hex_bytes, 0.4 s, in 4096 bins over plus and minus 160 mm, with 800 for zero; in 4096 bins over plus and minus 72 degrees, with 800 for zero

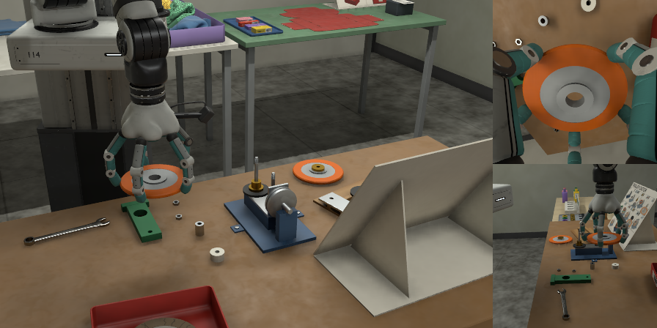R -165 496 937, 0 100 -1, -74 0 -68, 117, tips 0 -68 147, 64 -21 146, 39 54 146, -39 53 146, -63 -21 146. Camera 664, 0 45 89, 100 -1 0

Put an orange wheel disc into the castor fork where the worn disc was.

81442878F8017FA8015A0800800800800800800800800800800800800800800800
